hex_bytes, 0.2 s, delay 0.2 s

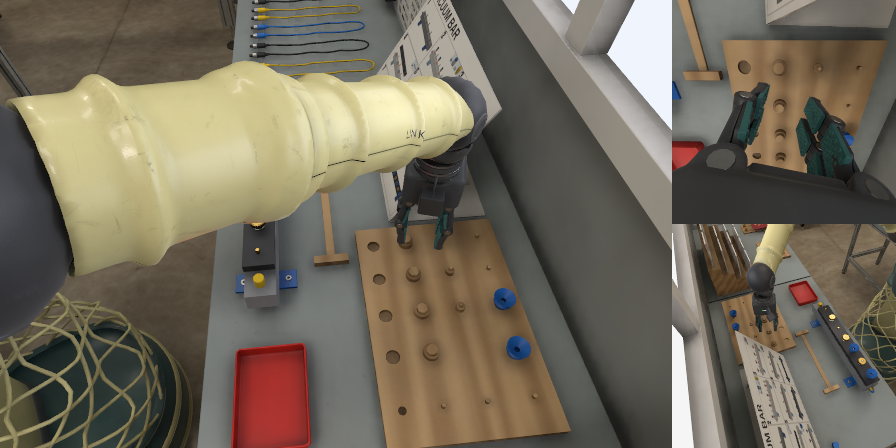R 124 568 419, -1 100 0, 98 1 -20, 47. Camera 668, -2 80 60, 100 3 0

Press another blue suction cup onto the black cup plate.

744A1287A7F5815835959
